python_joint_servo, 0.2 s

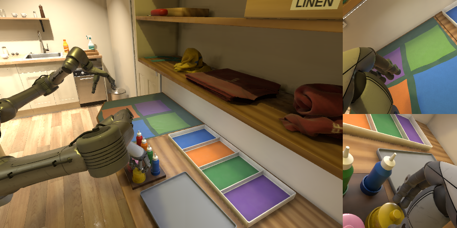R joints 100 63 -95 110 -108 93 -58, 576 -249 86, 0 0 -100, 57 -82 0, 36, tips 14 25 134, 26 76 135, 7 77 135, -11 43 71. L joints 74 62 -34 116 71 -103 61, 637 244 302, 0 0 -100, -100 0 0, 104, tips 9 10 133, 25 -112 135, 7 -113 135, -11 -113 131. Torso joints 581. Base. Camera 280 -839 699, 56 69 -46, 78 -62 2
right.servo_j([1.738, 1.091, -1.662, 1.923, -1.880, 1.621, -1.006])
right.gripper.move(0.036)
right.move_thumb(0.014, 0.025, 0.134)
right.move_index(0.026, 0.076, 0.135)
right.move_middle(0.007, 0.077, 0.135)
right.move_ring(-0.011, 0.043, 0.071)
left.servo_j([1.296, 1.082, -0.597, 2.032, 1.232, -1.806, 1.060])
left.gripper.move(0.104)
left.move_thumb(0.009, 0.010, 0.133)
left.move_index(0.025, -0.112, 0.135)
left.move_middle(0.007, -0.113, 0.135)
left.move_ring(-0.011, -0.113, 0.131)
torso.move(0.581)
base.move(0.000, 0.000, 0.000)

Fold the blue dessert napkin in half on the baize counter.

right.servo_j([1.751, 1.099, -1.655, 1.924, -1.867, 1.630, -1.018])
right.move_middle(0.007, 0.076, 0.136)
